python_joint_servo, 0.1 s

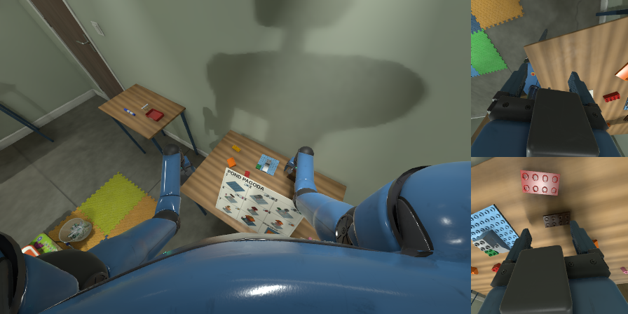R joints 28 21 55 0 -76 18, 490 -430 819, 0 1 -100, -72 -70 -1, 80. L joints 1 17 77 0 -94 23, 538 219 902, -1 0 -100, 41 -91 0, 84. Torso joints 817. Base. Camera 98 -10 1728, 52 -7 -85, -14 -99 0
right.servo_j([0.485, 0.365, 0.960, 0.006, -1.327, 0.314])
right.gripper.move(0.080)
left.servo_j([0.009, 0.291, 1.336, 0.002, -1.633, 0.408])
left.gripper.move(0.084)
torso.move(0.817)
base.move(0.000, 0.000, 0.000)

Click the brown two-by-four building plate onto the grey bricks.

right.servo_j([0.508, 0.359, 0.945, -0.002, -1.303, 0.301])
